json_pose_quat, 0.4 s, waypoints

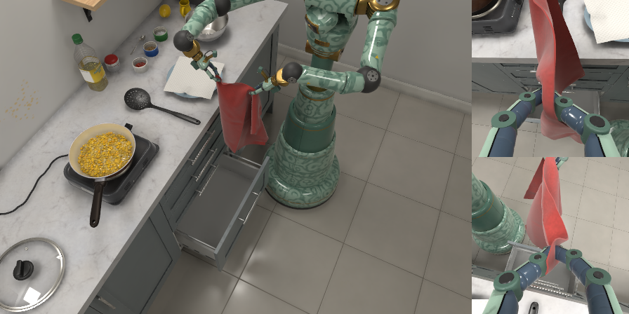R 448 -251 1210, -7 64 -77, 95 28 15, 0, tips 0 0 97, 0 5 98. L 424 -131 1174, 19 -73 -66, -98 -7 -21, 0, tips 0 0 96, 0 -6 99. Camera 1258 266 2193, -47 -27 -84, -45 89 -3
{"right": {"position": [0.448, -0.251, 1.210], "rotation": [0.226, -0.540, -0.769, -0.257], "gripper": 0.000, "thumb": [0.000, 0.000, 0.097], "index": [0.000, 0.005, 0.098]}, "left": {"position": [0.424, -0.131, 1.174], "rotation": [0.202, 0.637, -0.651, 0.359], "gripper": 0.000, "thumb": [0.000, 0.000, 0.096], "index": [0.000, -0.006, 0.099]}}

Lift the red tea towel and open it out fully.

{"right": {"position": [0.446, -0.255, 1.199], "rotation": [0.260, -0.624, -0.694, -0.246], "thumb": [0.000, 0.018, 0.086], "index": [0.000, -0.023, 0.079]}, "left": {"position": [0.425, -0.126, 1.177], "rotation": [0.194, 0.620, -0.683, 0.334], "thumb": [0.000, -0.016, 0.086], "index": [0.000, 0.024, 0.078]}}
